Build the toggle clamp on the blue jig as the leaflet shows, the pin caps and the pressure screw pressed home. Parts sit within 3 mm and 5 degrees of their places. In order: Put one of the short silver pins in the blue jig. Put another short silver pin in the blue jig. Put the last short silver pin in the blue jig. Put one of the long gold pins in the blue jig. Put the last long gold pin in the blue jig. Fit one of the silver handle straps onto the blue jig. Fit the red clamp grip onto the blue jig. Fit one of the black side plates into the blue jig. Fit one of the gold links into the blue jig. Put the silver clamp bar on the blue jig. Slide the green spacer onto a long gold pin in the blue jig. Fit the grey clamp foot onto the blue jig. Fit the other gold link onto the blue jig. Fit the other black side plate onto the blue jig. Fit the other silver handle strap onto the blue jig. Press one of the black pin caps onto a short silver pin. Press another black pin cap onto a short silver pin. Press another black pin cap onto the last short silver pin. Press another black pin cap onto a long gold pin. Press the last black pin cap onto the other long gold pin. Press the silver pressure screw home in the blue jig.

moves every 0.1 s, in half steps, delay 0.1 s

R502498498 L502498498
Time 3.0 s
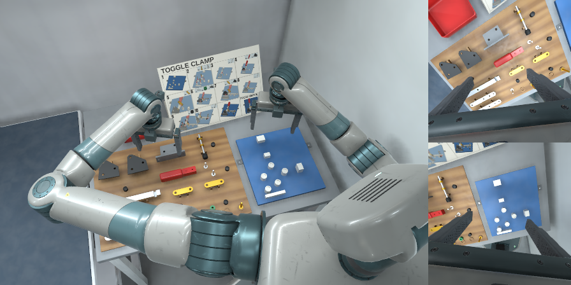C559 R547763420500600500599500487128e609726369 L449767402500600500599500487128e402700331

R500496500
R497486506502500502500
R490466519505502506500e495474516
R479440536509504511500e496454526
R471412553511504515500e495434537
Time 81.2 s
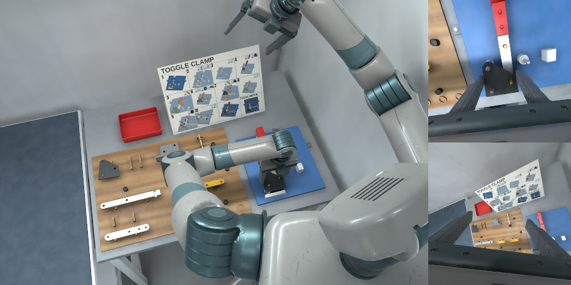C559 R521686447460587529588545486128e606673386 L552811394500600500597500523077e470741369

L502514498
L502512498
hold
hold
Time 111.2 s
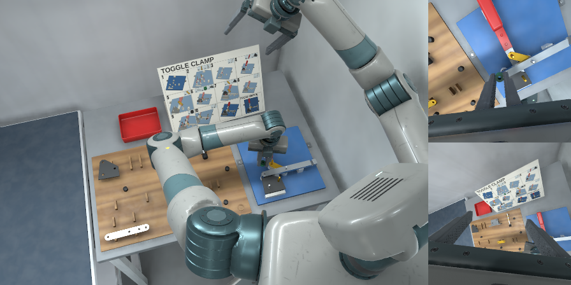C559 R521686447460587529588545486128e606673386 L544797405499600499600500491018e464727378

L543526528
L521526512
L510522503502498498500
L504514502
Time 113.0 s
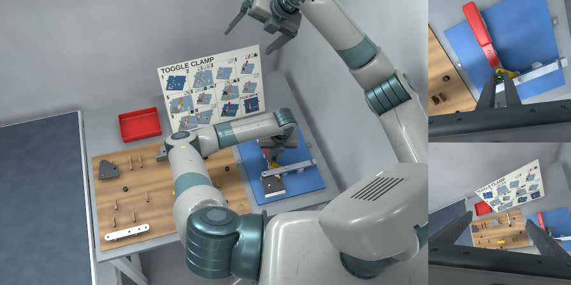C559 R521686447460587529588545486128e606673386 L553804411500600500600500499018e474730380

L502514498
L502514498
L502514496
L502514496
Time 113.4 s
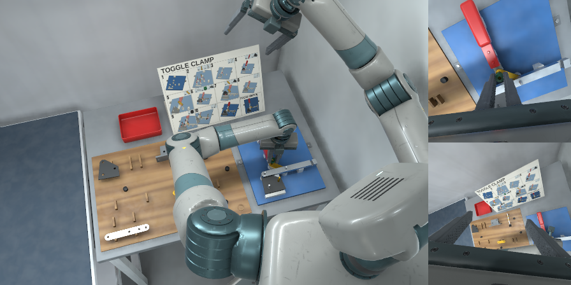C559 R521686447460587529588545486128e606673386 L553807411500600500600500499018e474730379

L500514496
L500514498
L502514498
L502514498
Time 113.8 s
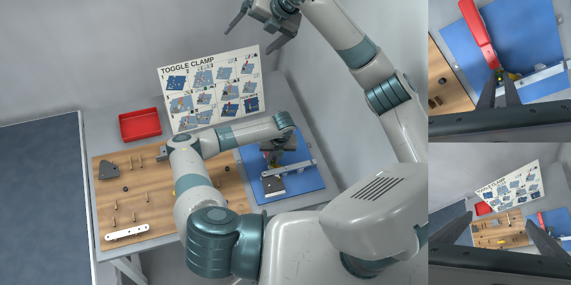C559 R521686447460587529588545486128e606673386 L553809411500600500600500499018e475732378

L502512498
L502512498
L502510498
hold
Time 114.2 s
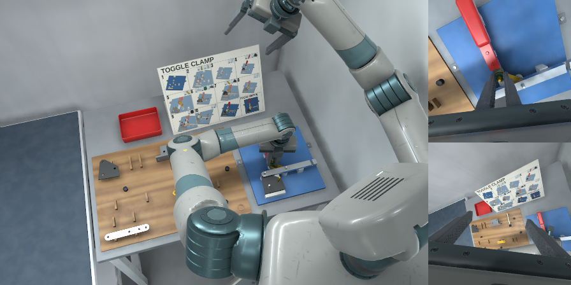C559 R521686447460587529588545486128e606673386 L553811411500600500600500499018e475732378

hold
hold
L502500498500500500510
hold
hold
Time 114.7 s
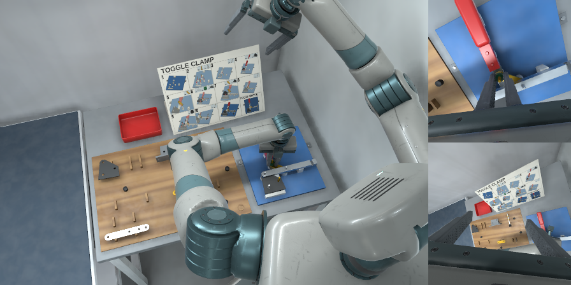C559 R521686447460587529588545486128e606673386 L553812411500600500600500499027e475733377

hold
L502496496
L502486496
L500472498
L494446499500502502500
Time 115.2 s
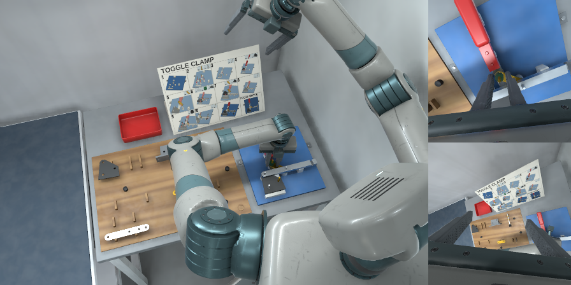C559 R521686447460587529588545486128e606673386 L553812411500600500600500499028e475733377

L482428502500506502500
L452426504500518500500
L418438507500530500493e422452507
L390460508500540500500e401450497
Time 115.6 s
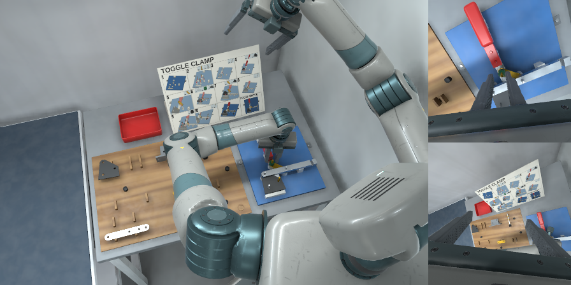C559 R521686447460587529588545486128e606673386 L550803411500600500600500496028e472729379

L374478509500546500500
L366492508498550500500
L364498510498552500500
L364500510500552500500
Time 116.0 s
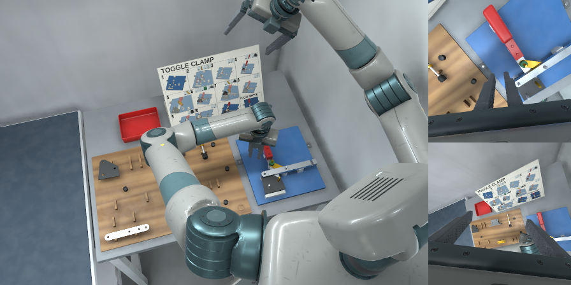C559 R521686447460587529588545486128e606673386 L532799413500600500596500473021e455722378

L362500511500550502500
L362500511500550502500
L362500511500550502500
L362500511500552500500e420452459
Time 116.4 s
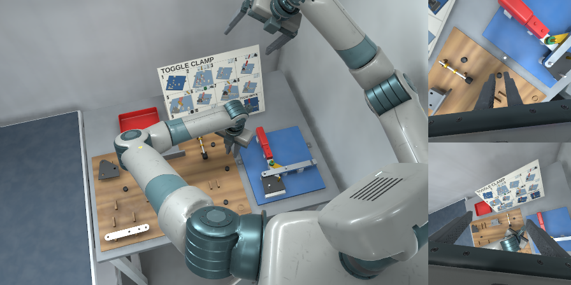C559 R521686447460587529588545486128e606673386 L511799416500600500585500448021e439715372

L363502513500552500500
L363500513500552500500
L362502511500552500500
L362500511500552500500
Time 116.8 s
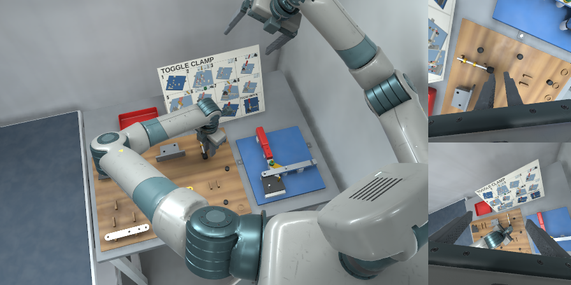C559 R521686447460587529588545486128e606673386 L489800418500600500568500426021e427708365

L364502510500550500500
L366504510502550500500
L374510509502546502500
L392520508502540502500
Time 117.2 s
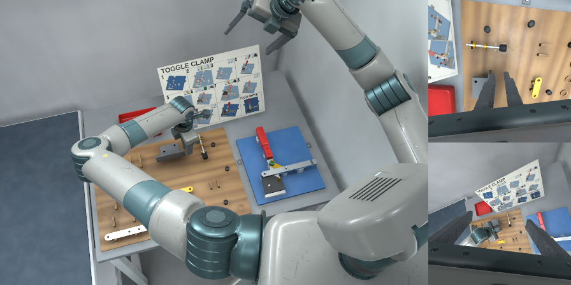C559 R521686447460587529588545486128e606673386 L468800420501600500545499411021e418703358

L416530506500532502500
L446536503
L474534502e509510507
L492524499
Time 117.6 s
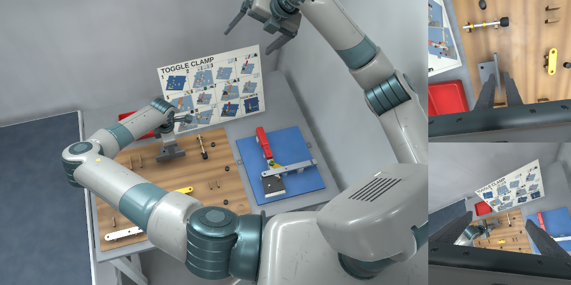C559 R521686447460587529588545486128e607673386 L453805422500600500527500404021e415702354

L500512498502502500500
hold
hold
hold
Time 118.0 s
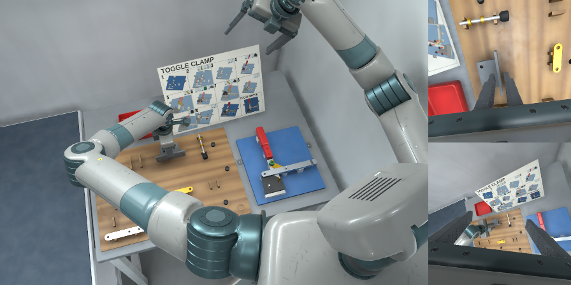C559 R521686447460587529588545486128e607673386 L452808422500600500526500403021e415702354

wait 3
L502496500
hold
L502494500
hold
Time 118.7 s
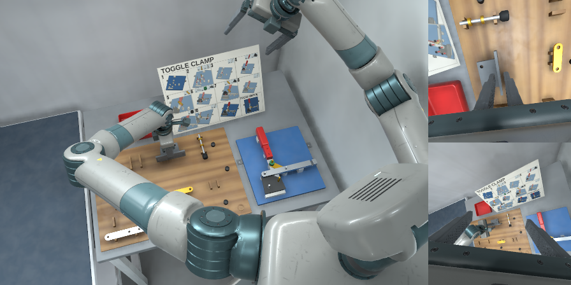C559 R521686447460587529588545486128e606673386 L452808422500600500526500403021e415702354

hold
hold
L502504500
L502512500
L504522500
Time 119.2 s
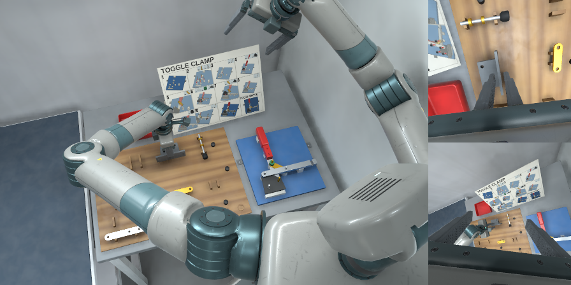C559 R521686447460587529588545486128e606673386 L452808422500600500526500403021e415702354

L502528500
L502528498
L502524498
hold
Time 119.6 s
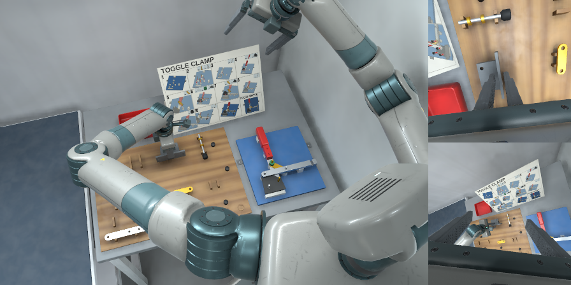C559 R521686447460587529588545486128e606673386 L452812423500600500526500403021e417704355

L504506498
hold
L502498498500500500479
hold
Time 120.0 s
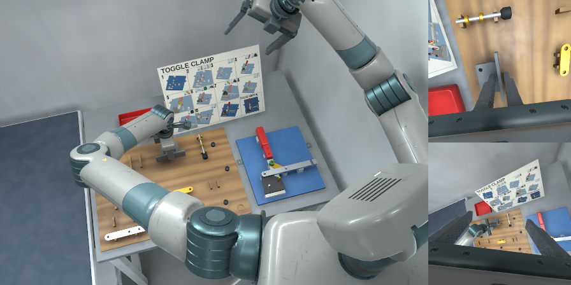C559 R521686447460587529588545486128e606673386 L452814423500600500526500403021e417706355

hold
hold
hold
L502486498
L502470498
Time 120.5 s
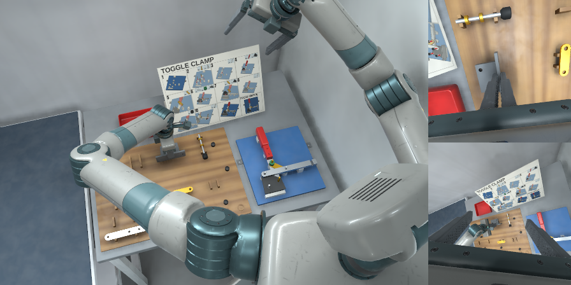C559 R521686447460587529588545486128e606673386 L452814423500600500526500403007e417706356

L502440498
L508414495
L533398485
L562398472
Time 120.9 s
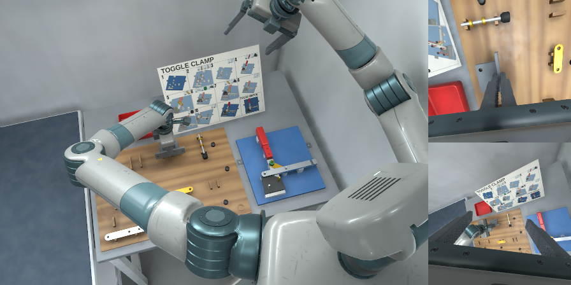C559 R521686447460587529588545486128e606673386 L452806422500600500526500403007e415702355

L597418461
L618446451e514494523
L634468448
L637484443
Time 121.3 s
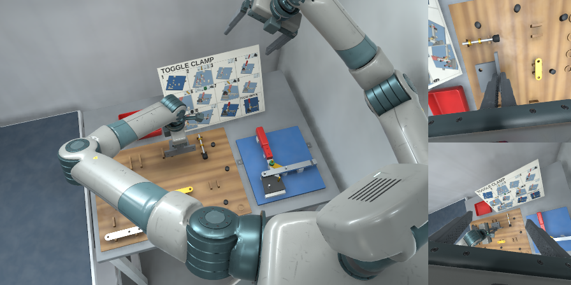C559 R521686447460587529588545486128e607673386 L466794417500600500526500403007e414698354

L641490443
L641492441
L641492441500500500500
L641492441
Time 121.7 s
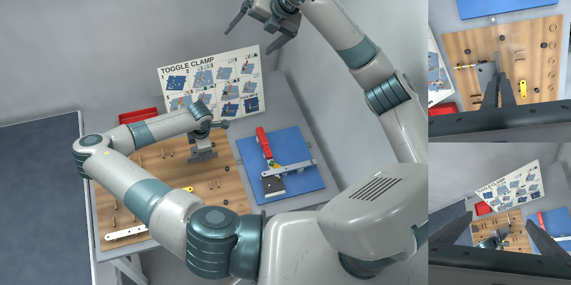C559 R521686447460587529588545486128e606673386 L488793408500600500526500403007e419702360

L641492443
L643492443e583542557
L643492443
L643492443
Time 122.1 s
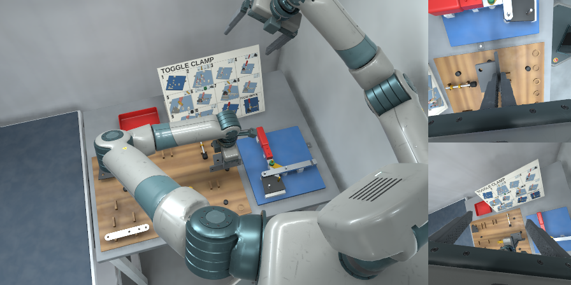C559 R521686447460587529588545486128e606673386 L509792399500600500526500403007e430709368

L641494441
L641494441
L641494441
L639496441
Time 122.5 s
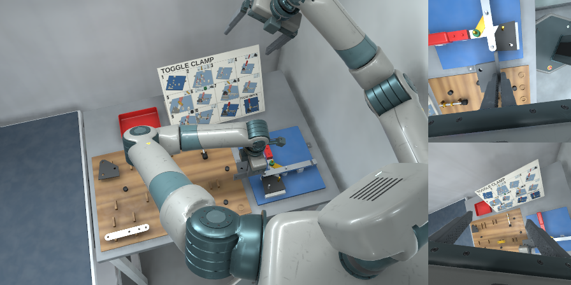C559 R521686447460587529588545486128e606673386 L531792391500600500526500403007e446716376

L630502446
L614514453
L581528466e577530509
L546538480
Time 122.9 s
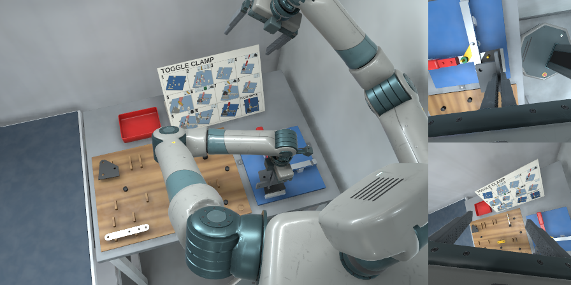C559 R521686447460587529588545486128e606673386 L551793383500600500526500403007e465724380

L521534488
R500498496 L507526493
L504516498
L502508498
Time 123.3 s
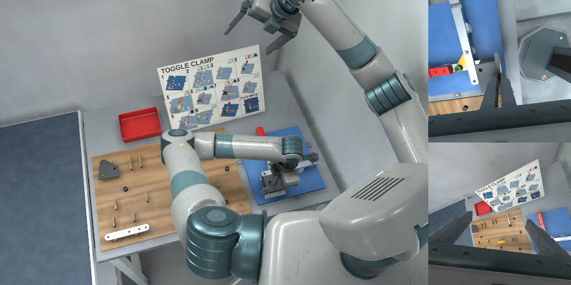C559 R521686447460587529588545486128e606673386 L554798381500600500526500403007e470727380

L502504498
hold
hold
hold
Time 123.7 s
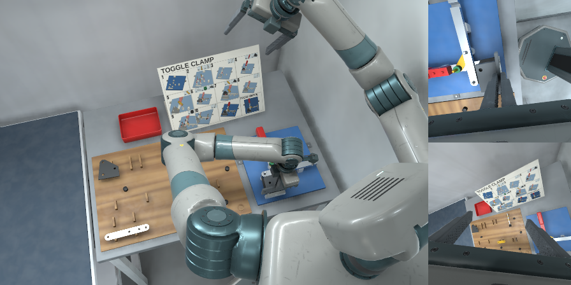C559 R521686447460587529588545486128e606673386 L555800381500600500526500403007e470728380

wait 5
L502500498
L502502498
L504506498
L504508498
L502510498
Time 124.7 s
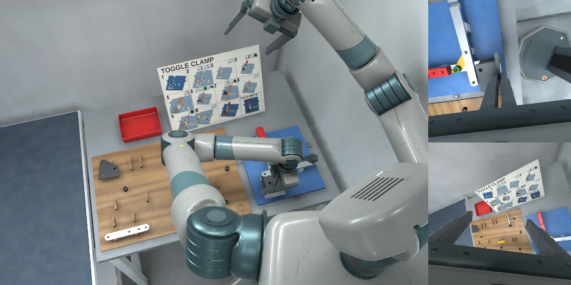C559 R521686447460587529588545486128e606673386 L555800381500600500526500403007e470728379

L502512498
L502512498
L502512496
L502512496
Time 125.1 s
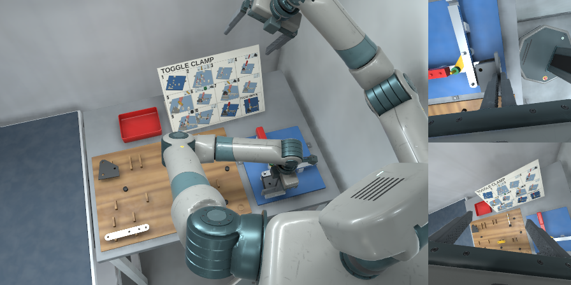C559 R521686447460587529588545486128e606673386 L555803381500600500526500403007e470729379

L502512496
L500514498
L500514498
L502514498
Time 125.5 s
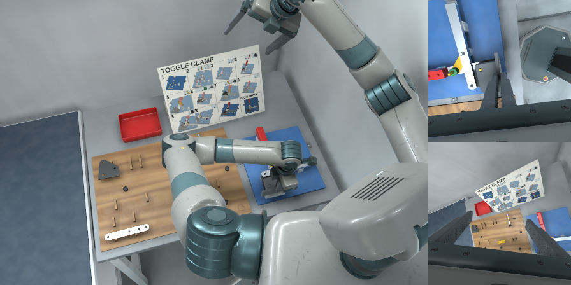C559 R521686447460587529588545486128e606673386 L555805381500600500526500403007e471730378

L502512496
L502512496
L502512496
L502510496
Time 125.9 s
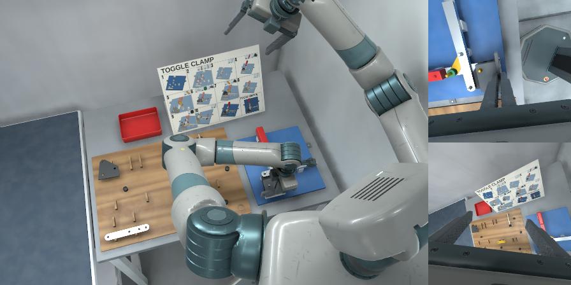C559 R521686447460587529588545486128e606673386 L555807381500600500526500403007e471731377

L502508496
hold
hold
hold
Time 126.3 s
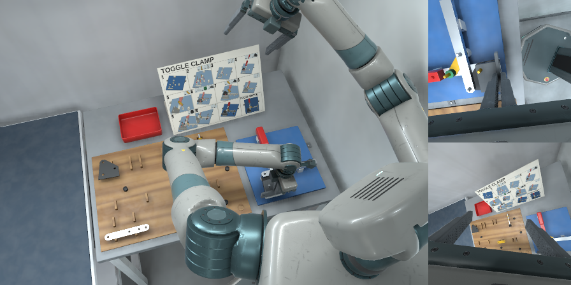C559 R521686447460587529588545486128e606673386 L555809381500600500526500403007e471732377

L502496498500500500500
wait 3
L502498498500500500510
L502498498500500500508
hold
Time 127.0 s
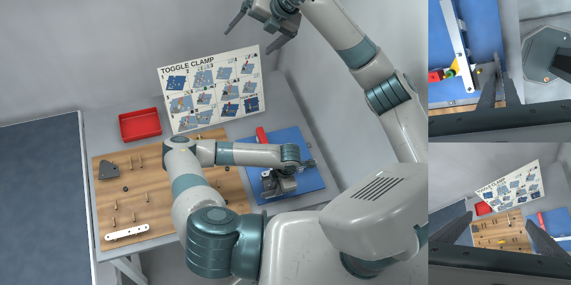C559 R521686447460587529588545486128e606673386 L555809381500600500526500403015e471732377

hold
L500496498
L500486498
L494470497
L480450498
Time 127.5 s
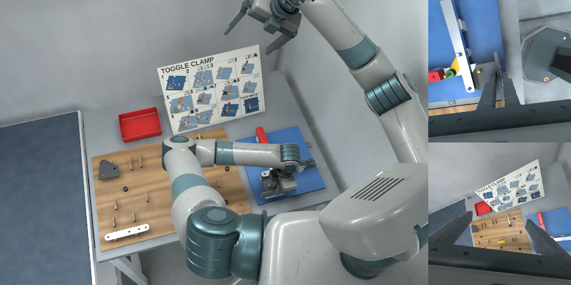C559 R521686447460587529588545486128e606673386 L555808381500600500526500403015e471732377

L456440498
L422444499
L390460500500500502521
L370478502
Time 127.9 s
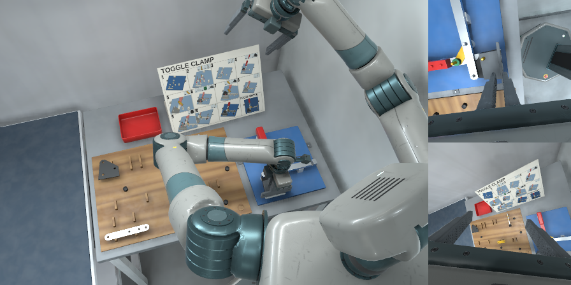C559 R521686447460587529588545486128e606673386 L545799381500600501526500403030e460726377

L359492501
L357500501
L357502501
L356502501e380442437
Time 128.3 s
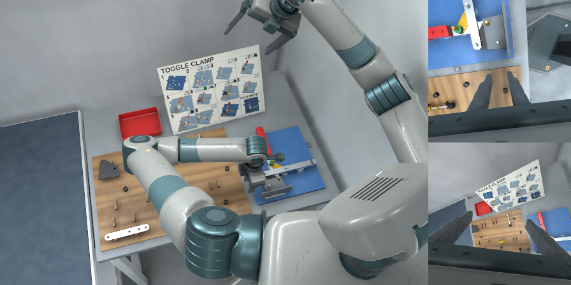C559 R521686447460587529588545486128e606673386 L525799382500600501526501403036e445721371

L356502501e384436434
L355502499
L355502499
L355502499
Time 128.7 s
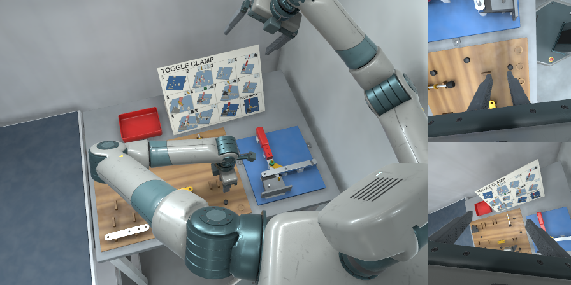C559 R521686447460587529588545486128e606673386 L503799383500600500526500403036e426712361

L356504501
L357506501500500500500
L364512502
L382526501
